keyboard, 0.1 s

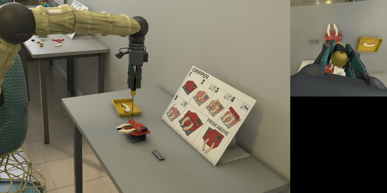R -10 517 1288, 0 100 0, -12 0 99, 31. Base. Camera 769, 3 41 91, 100 -7 0

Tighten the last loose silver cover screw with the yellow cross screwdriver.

> d2 s4 q11 x31
